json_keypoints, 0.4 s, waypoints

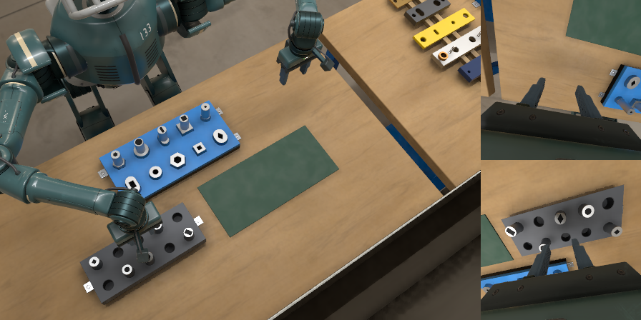R 536 -191 120, -1 0 -100, 0 -100 0, 42. L 360 379 157, 0 0 -100, 1 -100 0, 60. Base. Camera 882 -210 1253, -31 27 -91, 53 84 6
{"right": {"points": [537.0, -191.0, 240.5, 536.6, -159.7, 120.6, 536.3, -221.7, 120.4]}, "left": {"points": [360.1, 379.6, 276.7, 360.3, 339.4, 156.8, 359.2, 418.9, 156.6]}, "base": [0.0, 0.0, 0.000]}

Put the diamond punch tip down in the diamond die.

{"right": {"points": [577.1, -196.9, 214.7, 576.9, -166.6, 94.4, 577.8, -228.7, 94.9]}, "left": {"points": [360.3, 379.5, 276.7, 360.4, 339.2, 156.8, 359.3, 418.8, 156.5]}, "base": [-0.2, 0.1, 0.000]}
